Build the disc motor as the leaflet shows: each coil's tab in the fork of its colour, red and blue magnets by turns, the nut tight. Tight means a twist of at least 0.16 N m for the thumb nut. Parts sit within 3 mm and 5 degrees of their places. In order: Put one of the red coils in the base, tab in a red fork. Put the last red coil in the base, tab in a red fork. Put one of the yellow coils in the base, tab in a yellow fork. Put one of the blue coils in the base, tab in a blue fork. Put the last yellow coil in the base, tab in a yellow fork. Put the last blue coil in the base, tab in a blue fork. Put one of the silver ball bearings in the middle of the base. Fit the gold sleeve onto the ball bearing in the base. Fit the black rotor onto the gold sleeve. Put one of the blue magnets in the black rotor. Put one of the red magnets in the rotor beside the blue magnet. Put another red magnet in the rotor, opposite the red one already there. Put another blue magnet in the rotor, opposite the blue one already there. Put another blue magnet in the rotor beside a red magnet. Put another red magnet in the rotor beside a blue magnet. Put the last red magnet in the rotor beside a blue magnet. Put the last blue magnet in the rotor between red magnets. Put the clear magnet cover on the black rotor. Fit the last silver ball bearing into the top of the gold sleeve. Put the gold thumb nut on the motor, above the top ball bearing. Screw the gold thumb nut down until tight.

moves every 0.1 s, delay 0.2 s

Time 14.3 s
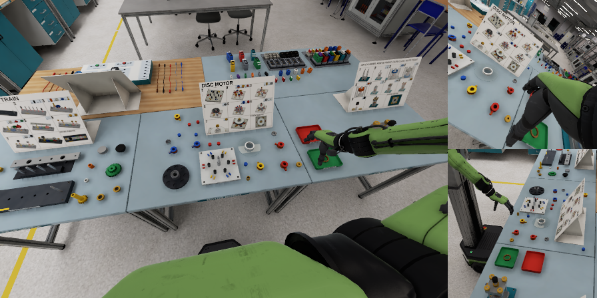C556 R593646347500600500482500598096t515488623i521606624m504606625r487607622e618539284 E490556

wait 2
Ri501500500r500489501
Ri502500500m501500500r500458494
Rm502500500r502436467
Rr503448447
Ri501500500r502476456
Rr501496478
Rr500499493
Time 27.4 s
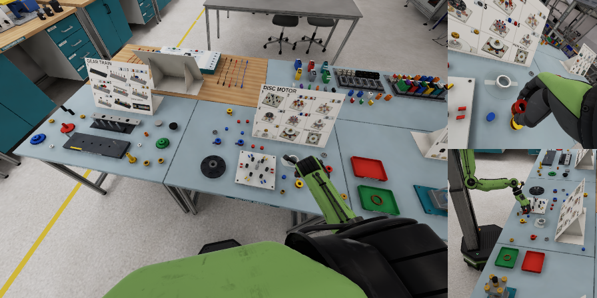C556 R587680340497600498570504572026t515525624i524566625m506566625r490542556e586621250 E490556

R468500514501483500500
R467502513501484500500
R466503513501484500500
R465505513501483499500
R467507510501485499500
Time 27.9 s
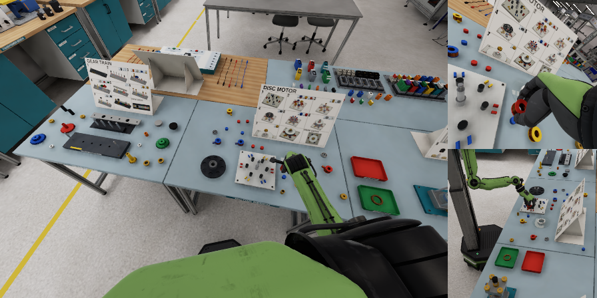C556 R572681346498600498547502588026t515525624i524566625m506566625r490542556e578625252 E490556

R472509506500488500500
R479509504500491500500
R486507503500494500500
R493504501
R497501500
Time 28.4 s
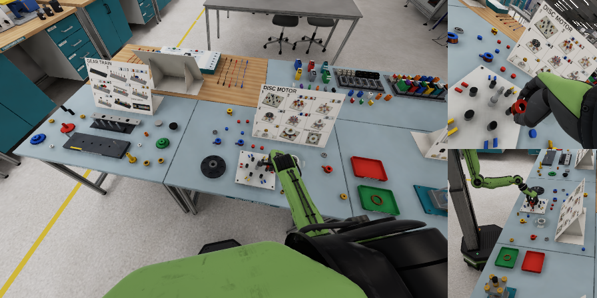C556 R557685351500600498525501597026t515525624i524566625m506566625r490542556e566629255 E490556

hold
hold
R500501500
R500502501
R499503502501499500500
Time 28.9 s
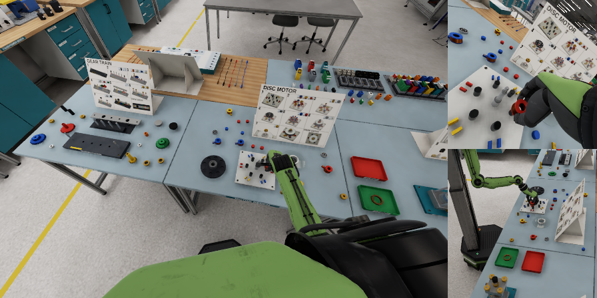C556 R556686351500600498524502597026t515525624i524566625m506566625r490542556e566629255 E490556

R499505502
R499506502
R499505502
R500504501500500500500
hold
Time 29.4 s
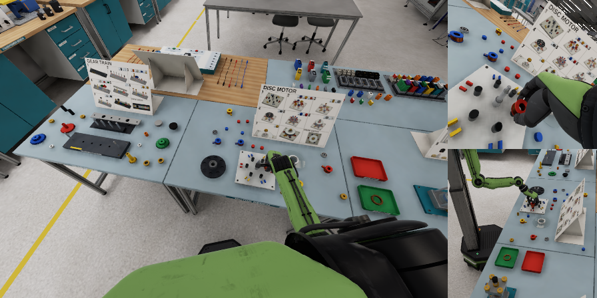C556 R556689352499600499523501597026t515525624i524566625m506566625r490542556e565629256 E490556

hold
R499500500
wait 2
R500500499
Rt503522494i498489497m500490497r500501499
R500501499500499500500
R500503499
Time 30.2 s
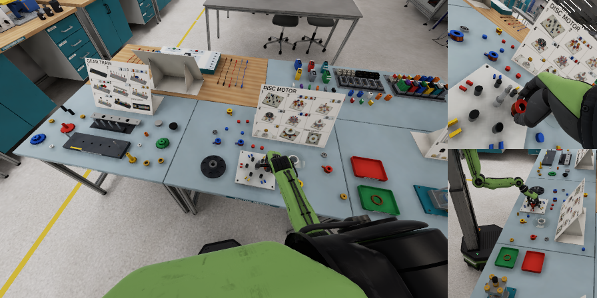C556 R556689352499600499523501597026t515525624i524566625m506566625r490542556e564629256 E490556

R500505499
R500505499
R499505500500499500500
R499505500
R499506501
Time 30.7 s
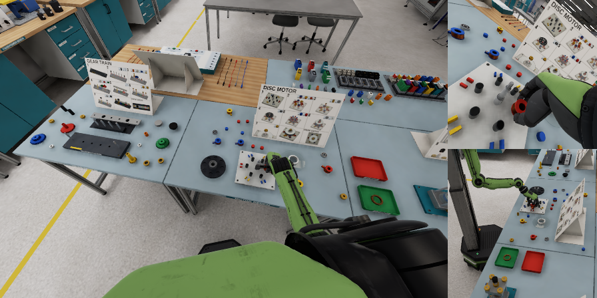C556 R556691351500600499522501598026t516525624i523566625m507567625r490543555e564630256 E490556

R499506501
R500505501
R500504501
R499504500500499500500
R499504500
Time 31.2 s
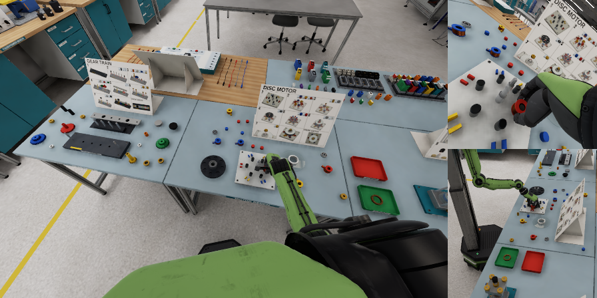C556 R556694352499600499521501598026t516525624i523566625m507566625r490543555e563630257 E490556

R499503500
R499502500
hold
hold
Rt501511497i499494498m500495498
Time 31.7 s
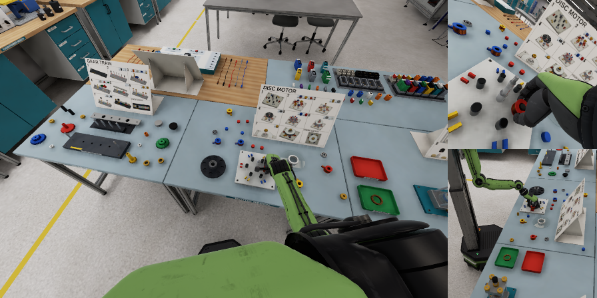C556 R556696352500600499521501598027t516523624i523566625m507566625r490543555e563630257 E490556

Rt500501500i500500501m500499500
Rt500499500i500502500m500502500
R499502500t500498500i500503500m500503500
Rt500497500i500504500m500504500
Rt500493500i500509500m500509500r500499503
Rt500491500i500511500m500511500r500498506
Rt500494500m500508500r500498508
Rr500498506
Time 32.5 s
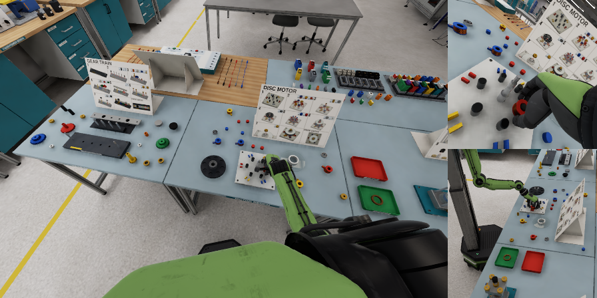C556 R556696352500600499521501598040t515518625i523573626m507574626r490542557e563630257 E490556

Ri501502500r500499505
hold
hold
hold
hold
R500496500
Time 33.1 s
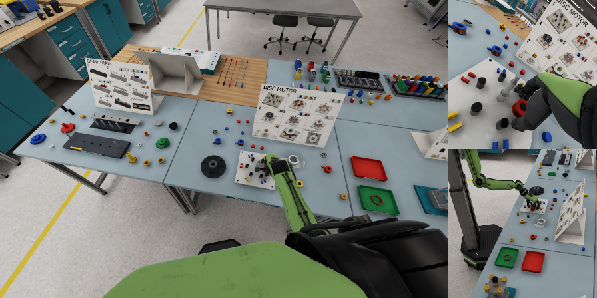C556 R556696352500600499521501598050t515514625i524579626m507579625r490540566e563630257 E490556

R500489501500501500500
R500480501500502500500
R500472500500503500500
R508466499500506500500
R518466500500509499500t500498500i500503500m500503500
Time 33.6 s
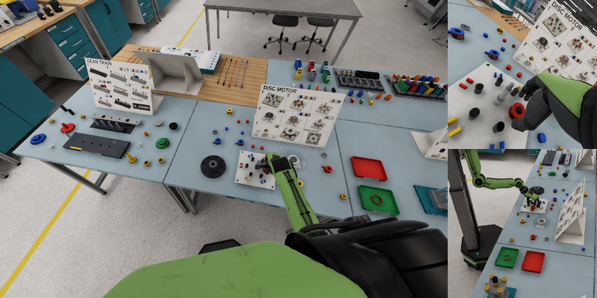C556 R556688352499600499523501597051t515514625i524580626m507579625r490540566e565629256 E490556

R530479500500513499500
R538493500500515500500
R542500499500516500500
R542502499500517500500
R542502498500517500500t500499500
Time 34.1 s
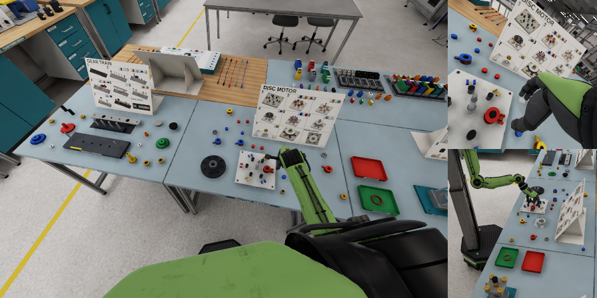C556 R572679352500600500546501589055t515512625i524582626m507582625r490540566e576625257 E490556

R542502497500517499500
R541501497500517499500
R540499497500517499500
R539497498500517499500
R539497499500517498500
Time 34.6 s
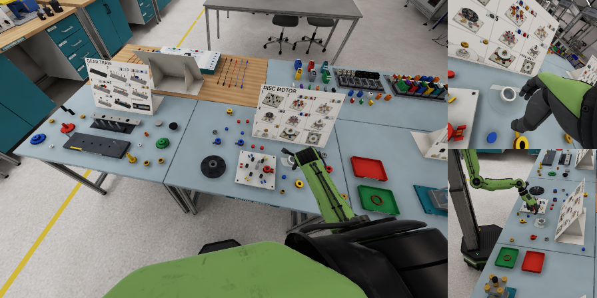C556 R594680351500600500572500570056t515511625i524582626m507582625r490540566e585620259 E490556

R538498500500516498500
R537499499500516499500
R538499499501517499500
R539501498500517499500
R539503500500515499500
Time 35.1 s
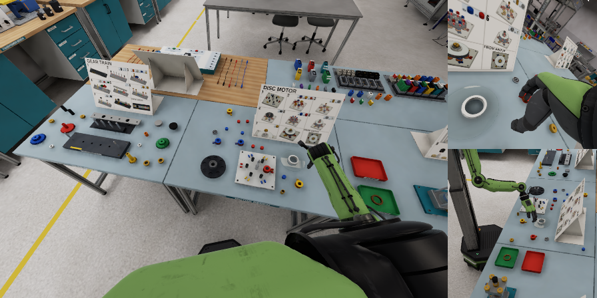C556 R615680351502600500590499544056t515511625i524582626m507582625r490540566e590615266 E490556

R538504502500513500500
R533506503500510500500
R527508503500507501500
R520507503500504501500
R515505504500502501500
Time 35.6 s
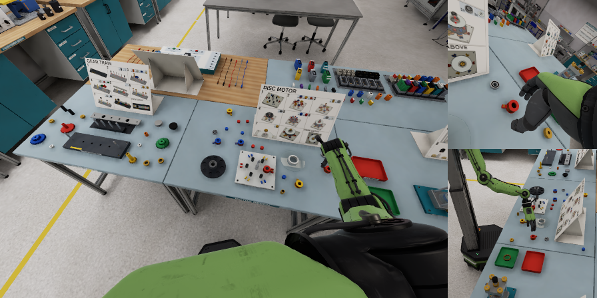C556 R633683352501600499597499523056t515511625i524582626m507582625r490540566e590611278 E490556

R510503503
R506502502501500500500
hold
R501499500500500500500
R500499500
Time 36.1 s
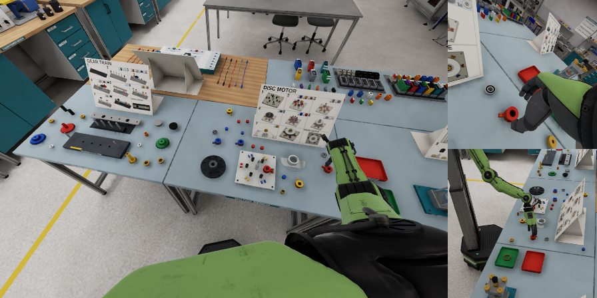C556 R638685354499600500598501521056t515511625i524582626m507582625r490540566e589608284 E490556

hold
hold
R500505500e500505499
R500513500e500514499
R500521500e500520500
R500524500e499522501
